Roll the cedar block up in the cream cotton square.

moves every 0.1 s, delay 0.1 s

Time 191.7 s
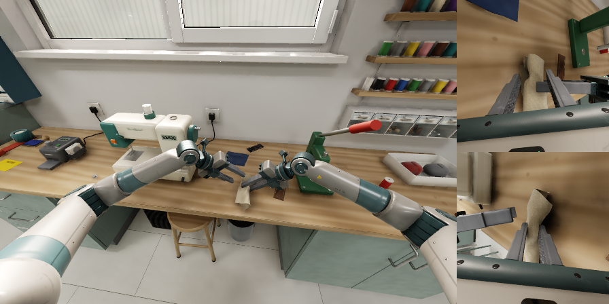C537 R519638366433571521572569492023e629598297 L510630373566571525574433492054e393604320

R503504499497500471500 L468498478509493506500
R504505499496500465500 L473501480509494505504
R506506499496500462500 L479504484507495504500
R508506499496500463500 L486504488505497503500
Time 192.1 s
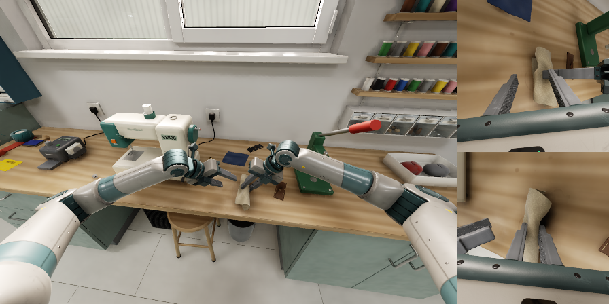C537 R519640366460590518590542490023e621589309 L500629366559571538579439491064e384603314

R509505499497500467500
R509504499498500474500
R508503498498500483500
R506502498499500490500
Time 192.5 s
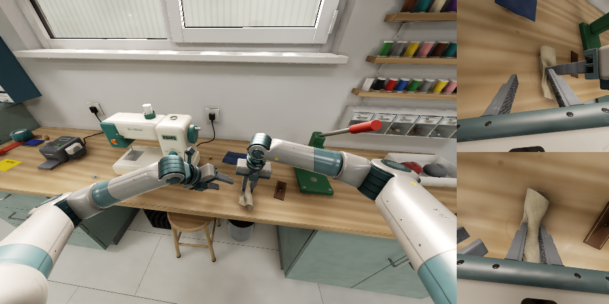C537 R522642366496599515599506490023e604578321 L497630364557571541580441491064e381604311

R504501499
hold
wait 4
R501500499 L502499499
hold
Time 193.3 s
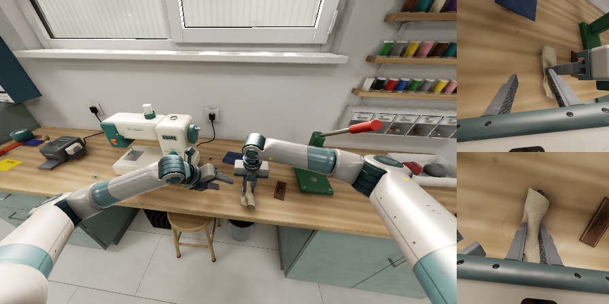C537 R523642366502599514599500490023e600576323 L497630364557571541580441491064e381604312

hold
hold
hold
R501500499500500500521
R501499499
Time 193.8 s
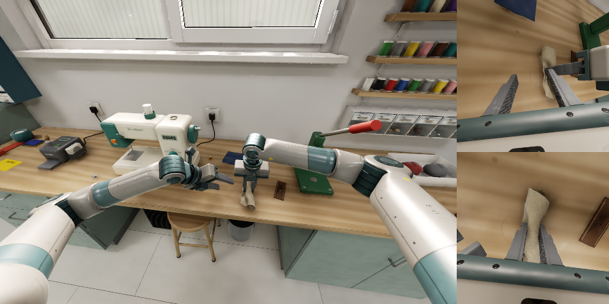C537 R523642366501599514599500490023e601577323 L498630364557571541580441491064e381604312

hold
R500498499
hold
hold
R500496499500500501504
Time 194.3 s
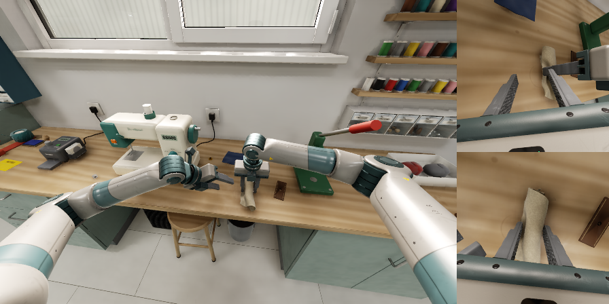C537 R523642366501599514599500490044e601577323 L498630364557571541580441491064e381604312

R501488497501500502500
R503478495503500505500
R511474492506500511500
R521474489509501518506
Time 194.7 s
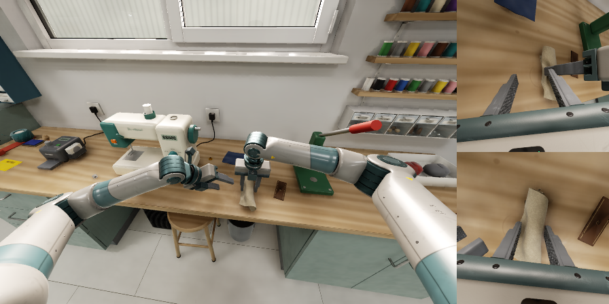C537 R523639365499599515599502490048e603575322 L498630364557571541580441491064e382604312

R535480484513502524500
R545486479517504526504 L503499498501499500505
R551493474520506524500 L506500498504498503500
R552496471522508521504 L511502497508498507503
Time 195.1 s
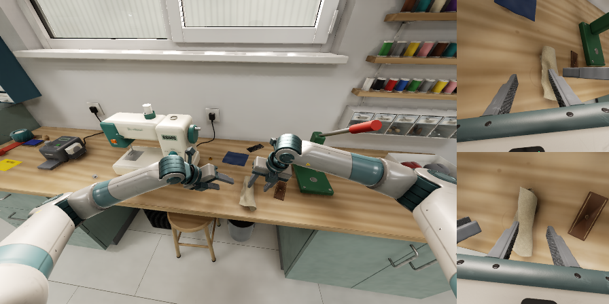C537 R533632361476593529596528490058e627579308 L498630364557571541580441491070e381604312

R549498471520508516500 L519503495513496512500e536510519
R545500474517507511500 L525504494517495515506
R535500479513506506500 L530504494520494517500
R524501484509505504500 L532504494522493519506
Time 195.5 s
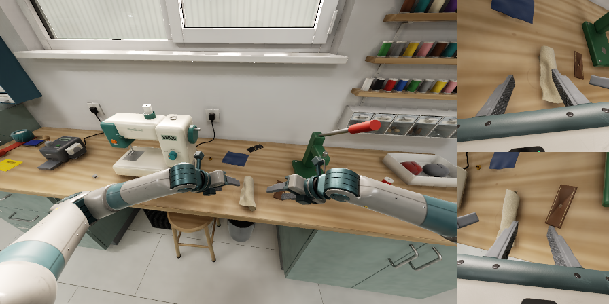C537 R550631352462576552586550491062e651585278 L503631363547571552587452487078e391608317

R512500491505503502500 L532503493523493520500
R505500496503501501505 L532502492523493520505e580513519
L530501492522493519500e576508515
R499499499 L527500493520493517500e569504511
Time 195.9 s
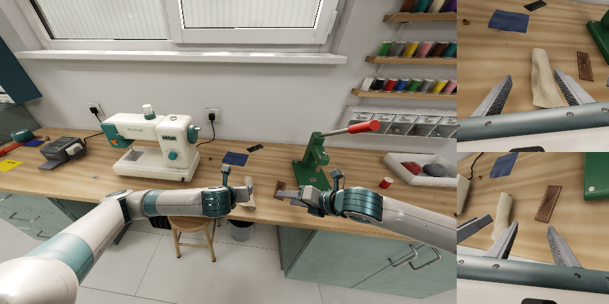C537 R557632349462570560584553491063e656586266 L514633361526563573596477485089e416614325

R498499499500500500497 L522500493516495514500
L516499494512496510500
L508499496
R499499499 L503499498503499502505
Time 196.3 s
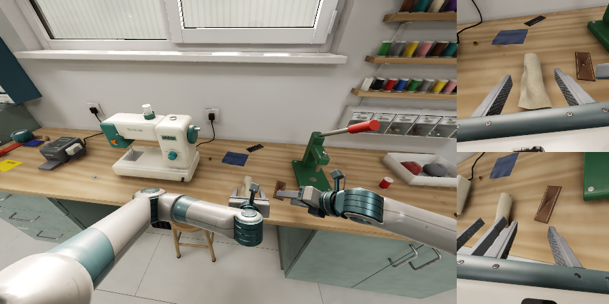C537 R556632348462570560584554492064e656586266 L522633359511550586599498489089e436615328

hold
hold
L499499499500500500497
hold
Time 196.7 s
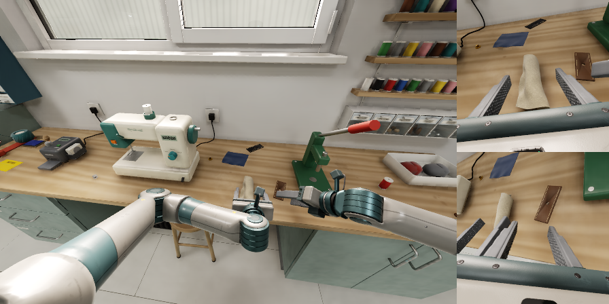C537 R557632348462570560584553492064e656586266 L523633358509548587599500490094e439615328

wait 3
R498499500
L498499500
R498498500
hold
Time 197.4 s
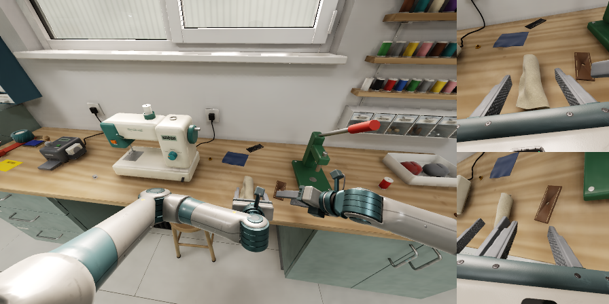C537 R556632349462570560584554492064e656586266 L523633358509548587599500490091e439615328

hold
hold
L501501494500499500520
L503504489500497500522
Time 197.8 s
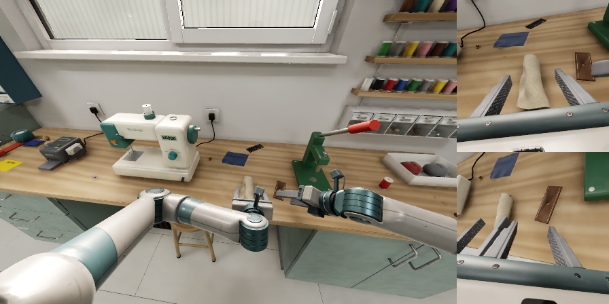C537 R556632349462570560584554492064e656586266 L523633359509548587599500490093e439615328

L505512487500496500500
R499499499 L504518490500495500500e514521485
L502521494500496500500e508521484
L501519496500497500500e504516487
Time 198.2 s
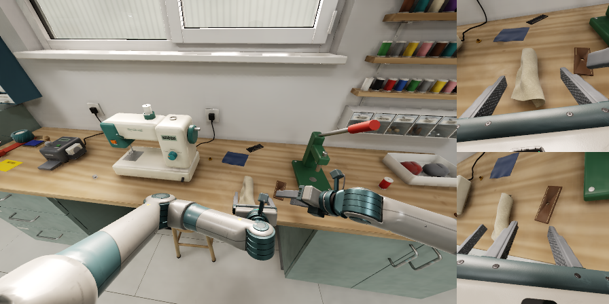C537 R556632349462570560584554492064e656586266 L525638355504548587600500495113e443619325

L500511498
L500505499
hold
hold
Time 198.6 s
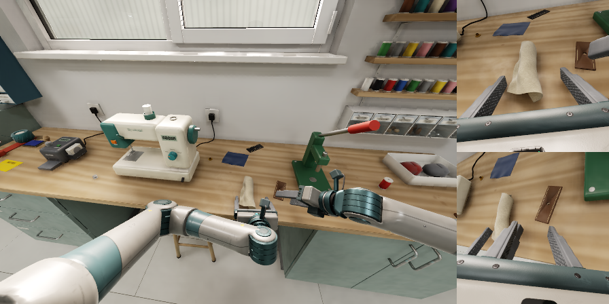C537 R556632349462570560584554492064e656586266 L525642355503548588600500497113e444623322

hold
L498492501498502500494
L496485503496504500486
L495478505494505500500
L495476506492505500493
